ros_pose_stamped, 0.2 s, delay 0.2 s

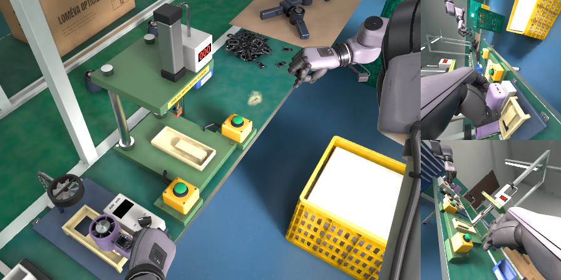R 359 -199 182, 47 40 -79, 42 69 60, 0, tips 30 74 64, 19 32 118, 5 44 74, -11 40 66, -27 38 60. L 334 423 152, 67 7 -74, -11 99 -1, 31, tips 15 -23 124, 22 -68 125, 5 -69 125, -12 -43 56, -28 -40 50. Base. Camera 42 563 838, 42 -51 -75, -78 -63 0
right_pose: {position: {x: 0.3591, y: -0.1992, z: 0.1815}, orientation: {x: 0.285, y: 0.901, z: 0.275, w: 0.175}}
right_gripper: {position: 0.0000}
right_thumb: {thumb_x: 0.0296, thumb_y: 0.0744, thumb_z: 0.0641}
right_index: {index_x: 0.0192, index_y: 0.0325, index_z: 0.1178}
right_middle: {middle_x: 0.0050, middle_y: 0.0437, middle_z: 0.0743}
right_ring: {ring_x: -0.0113, ring_y: 0.0397, ring_z: 0.0660}
right_little: {little_x: -0.0271, little_y: 0.0377, little_z: 0.0596}
left_pose: {position: {x: 0.3340, y: 0.4231, z: 0.1523}, orientation: {x: -0.053, y: 0.932, z: 0.016, w: 0.359}}
left_gripper: {position: 0.0306}
left_thumb: {thumb_x: 0.0151, thumb_y: -0.0231, thumb_z: 0.1243}
left_index: {index_x: 0.0224, index_y: -0.0684, index_z: 0.1252}
left_middle: {middle_x: 0.0050, middle_y: -0.0689, middle_z: 0.1254}
left_ring: {ring_x: -0.0118, ring_y: -0.0429, ring_z: 0.0559}
left_little: {little_x: -0.0277, little_y: -0.0400, little_z: 0.0503}
base: {forward: 0.0000, left: 0.0000, turn_left: 0.000}

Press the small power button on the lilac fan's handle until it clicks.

right_pose: {position: {x: 0.3588, y: -0.2009, z: 0.1817}, orientation: {x: 0.285, y: 0.902, z: 0.275, w: 0.175}}
right_thumb: {thumb_x: 0.0226, thumb_y: 0.0454, thumb_z: 0.0802}
right_index: {index_x: 0.0203, index_y: 0.0435, index_z: 0.1233}
right_middle: {middle_x: 0.0050, middle_y: 0.0437, middle_z: 0.0742}
right_ring: {ring_x: -0.0112, ring_y: 0.0398, ring_z: 0.0659}
right_little: {little_x: -0.0269, little_y: 0.0379, little_z: 0.0597}
left_pose: {position: {x: 0.3336, y: 0.4212, z: 0.1521}, orientation: {x: -0.053, y: 0.931, z: 0.016, w: 0.360}}
left_gripper: {position: 0.0155}
left_thumb: {thumb_x: 0.0186, thumb_y: -0.0550, thumb_z: 0.1133}
left_index: {index_x: 0.0214, index_y: -0.0524, index_z: 0.1204}
left_middle: {middle_x: 0.0050, middle_y: -0.0538, middle_z: 0.1190}
left_ring: {ring_x: -0.0117, ring_y: -0.0430, ring_z: 0.0559}
left_little: {little_x: -0.0273, little_y: -0.0394, little_z: 0.0511}
base: {forward: -0.0001, left: -0.0015, turn_left: 0.001}
